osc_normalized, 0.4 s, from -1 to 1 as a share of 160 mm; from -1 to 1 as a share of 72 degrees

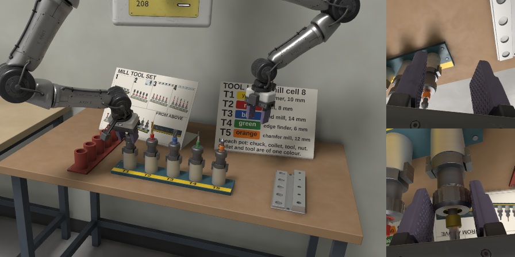R -50 -89 143, -32 24 -91, -58 -81 -1, 42. L 59 359 239, 0 0 -100, 87 50 0, 50. Base. Camera 1295 -259 736, -89 27 -38, 27 96 6

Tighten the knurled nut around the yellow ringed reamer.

[0.006, 0.044, 0.000, 0.002, -0.001, 0.483, -0.07, 0.000, 0.000, 0.000, 0.000, 0.000, 0.000, -0.07, 0.000, 0.000, 0.000]
